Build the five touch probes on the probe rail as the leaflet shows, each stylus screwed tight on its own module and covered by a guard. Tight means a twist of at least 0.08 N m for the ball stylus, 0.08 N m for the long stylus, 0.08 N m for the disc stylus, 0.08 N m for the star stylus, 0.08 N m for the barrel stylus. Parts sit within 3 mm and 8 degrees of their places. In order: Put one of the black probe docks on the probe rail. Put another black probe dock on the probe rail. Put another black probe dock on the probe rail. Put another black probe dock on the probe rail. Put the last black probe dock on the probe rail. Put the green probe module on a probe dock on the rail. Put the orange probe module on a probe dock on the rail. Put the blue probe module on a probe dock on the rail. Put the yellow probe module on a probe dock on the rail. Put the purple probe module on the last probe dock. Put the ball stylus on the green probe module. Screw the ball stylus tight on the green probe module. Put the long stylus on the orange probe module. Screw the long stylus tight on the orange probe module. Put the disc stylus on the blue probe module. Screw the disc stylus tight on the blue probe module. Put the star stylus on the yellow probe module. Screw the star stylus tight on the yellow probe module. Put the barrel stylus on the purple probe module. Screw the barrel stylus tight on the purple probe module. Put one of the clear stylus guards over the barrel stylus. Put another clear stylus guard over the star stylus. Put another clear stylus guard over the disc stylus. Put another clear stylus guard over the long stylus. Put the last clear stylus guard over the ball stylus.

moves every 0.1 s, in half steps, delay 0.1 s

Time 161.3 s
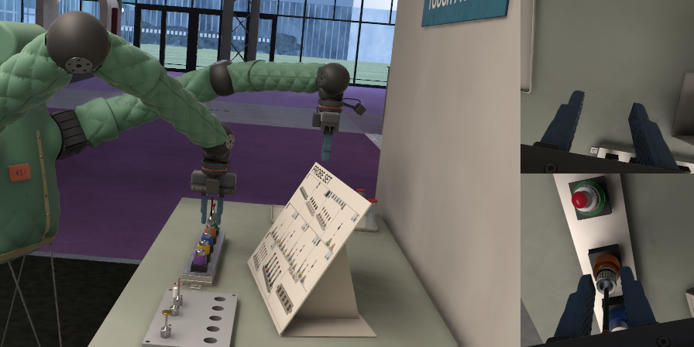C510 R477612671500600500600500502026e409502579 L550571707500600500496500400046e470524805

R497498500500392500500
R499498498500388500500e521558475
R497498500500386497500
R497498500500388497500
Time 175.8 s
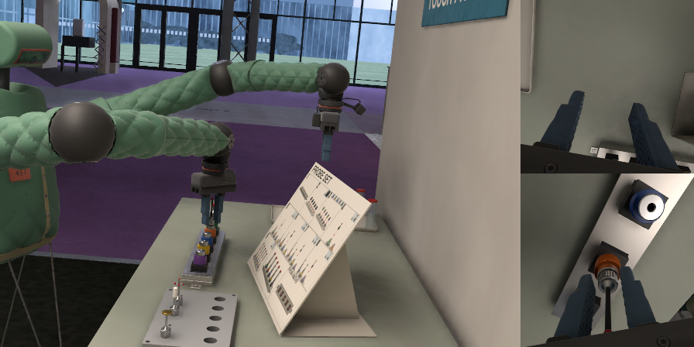C510 R477612671500600501430501429026e417543560 L550571706500600500496500400046e469524805

R498496501500432500500
R497496500500472500500
hold
R497498500500500500474
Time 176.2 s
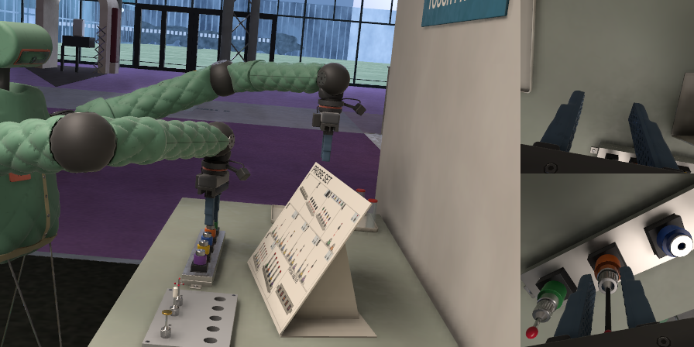C510 R477612671500600500474500403026e418546560 L550571706500600500496500400046e469524805

hold
hold
hold
R496498498500508500500
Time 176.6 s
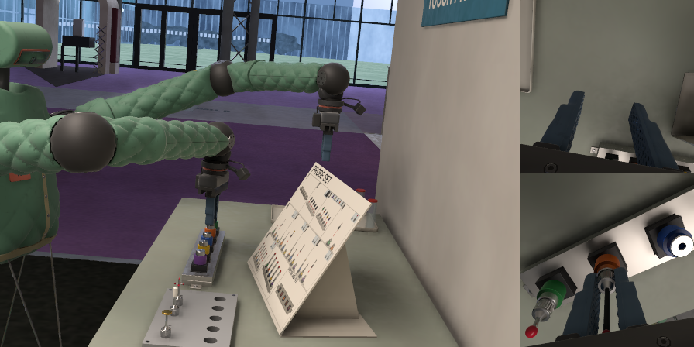C510 R477612671500600500474500403016e418546560 L550571706500600500496500400046e469524805

R497498500500548500500
R497498500500590500500e502484509
R497498500500612500500
R497498500499616498500
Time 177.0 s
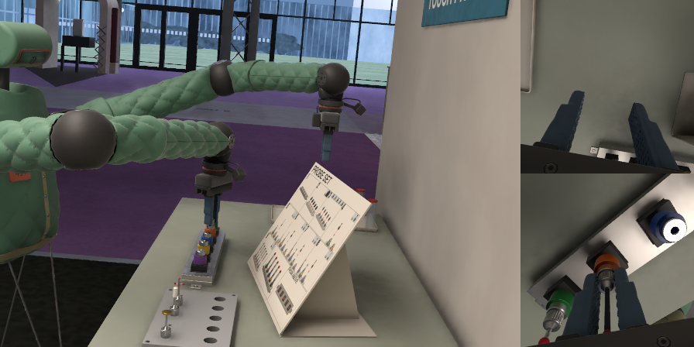C510 R477612671499600500445500416016e418544561 L550571706500600500496500400046e469524805

R499498498500616500500
R499498498500616500500e502478512
R499498498502618499500
R497498500499616498500
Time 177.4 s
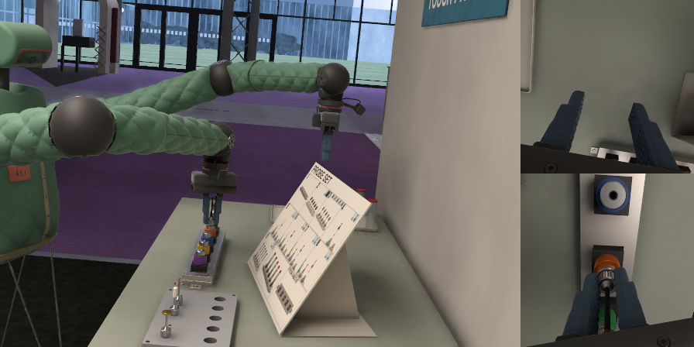C510 R477612671499600500401499485016e417538562 L550571706500600500496500400046e470524805

R497498500499618498500e501476514
R499498498500618500500
R499498498500616500500
R499498498500616500500e500472516
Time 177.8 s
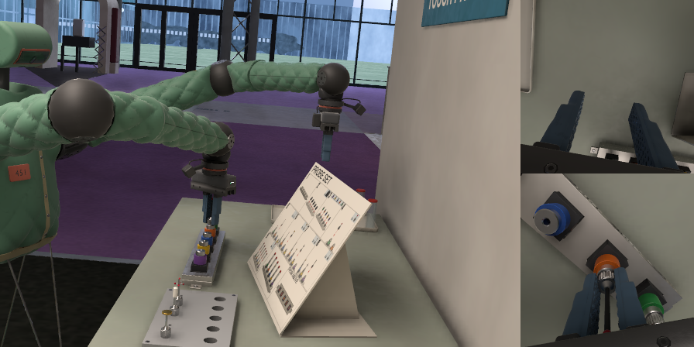C510 R477612671500600500423500563016e416532564 L550571706500600500496500400046e470524805

R497498500499616498500
R497498500499616498500
R497498500500616500500e499468521
R499498498500616500500
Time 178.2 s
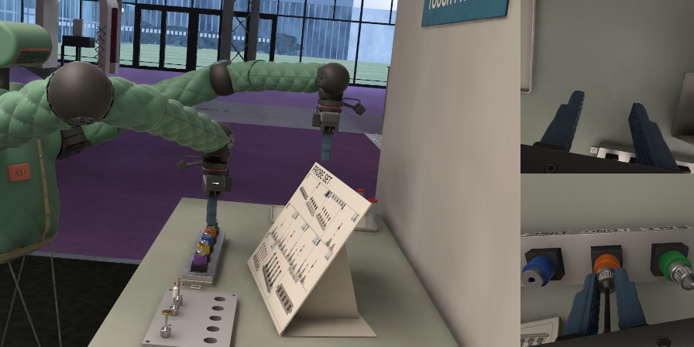C510 R477612671500600500495500600016e414524567 L550571706500600500496500400046e470524805

R499498498500616500500
R499498498500616500500
R497498500500616500500
R497498500500616500500e497460535
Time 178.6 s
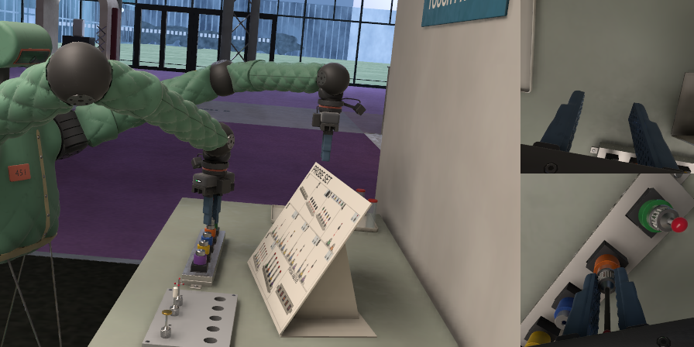C510 R477612671499600500571500570016e412515571 L550571707500600500496500400046e470524805

R497498500500616500500
R499498498499610498500
R499498498499572498500
R499498498500528500500
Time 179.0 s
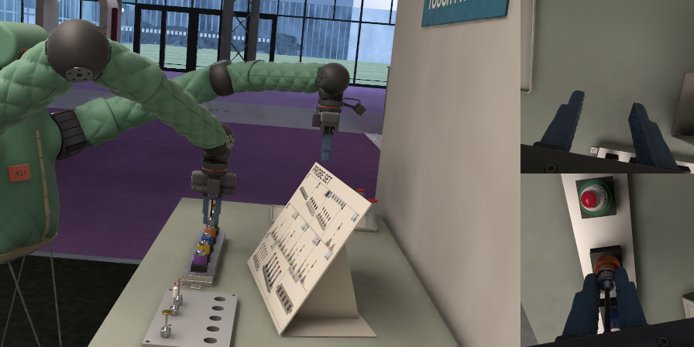C510 R477613671500600500600500497017e410504578 L550571707500600500496500400046e470525805

hold
R499498498502502499500
hold
hold
